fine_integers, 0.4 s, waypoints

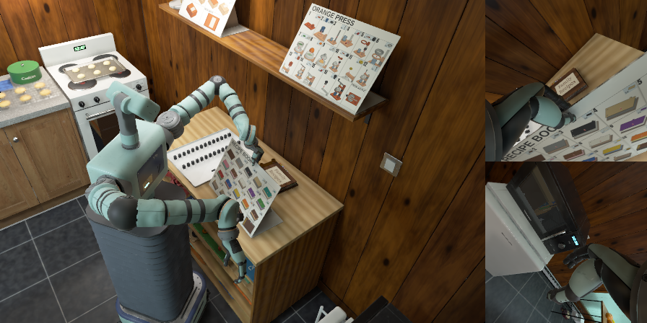R 533 -297 398, -16 -25 -95, 82 -57 1, 55, tips 13 6 105, 18 73 105, 4 74 106. L 399 371 257, -13 -24 -96, -47 -84 27, 0, tips 12 -33 104, 18 -42 105, 5 -44 105. Base. Camera 742 -888 1391, -23 72 -65, 94 33 3
53293,-29686,39797,26296,13774,-3930,5474,1293,596,10454,1757,7310,10548,379,7351,10562,39897,37064,25685,27784,-7185,-927,0,1174,-3295,10424,1802,-4209,10550,459,-4381,10501,0,0,0

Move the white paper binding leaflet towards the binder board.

53225,-29761,39822,26303,13777,-3925,5492,1290,580,10452,1755,7327,10548,381,7366,10565,40271,37640,25229,27639,-7116,-938,35,2012,-5753,9215,1665,-2972,10041,414,-3039,9715,4,2,-2
